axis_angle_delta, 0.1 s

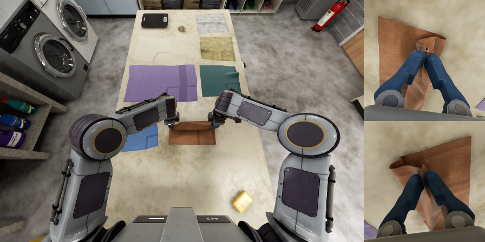R 424 -167 887, -14 0 -99, -99 1 14, 2. L 425 57 888, -13 0 -99, 99 0 -13, 1. Base. Head 0 69. Camera 216 0 1481, 36 0 -93, 0 -100 0

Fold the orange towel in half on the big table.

right position: 0.0 0.0 0.1; gripper: 0.0
left position: 0.1 0.0 0.1; gripper: 0.0
